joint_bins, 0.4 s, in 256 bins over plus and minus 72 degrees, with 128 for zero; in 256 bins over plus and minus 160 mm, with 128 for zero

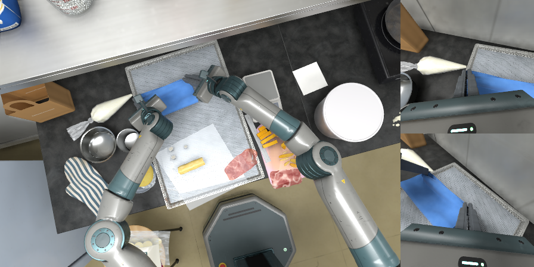R joints 78 -3 -74 38 -106 44 -6, 911 132 38, 52 50 -69, 69 -73 0, 4. L joints 88 34 -99 75 47 -69 -98, 877 343 44, 61 32 -72, 47 -88 0, 4. Torso joints 655. Camera 588 154 965, 10 -2 -99, -25 -97 -1

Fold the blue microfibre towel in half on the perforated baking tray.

127 127 129 126 130 127 124 8 127 128 128 127 128 129 128 8 128
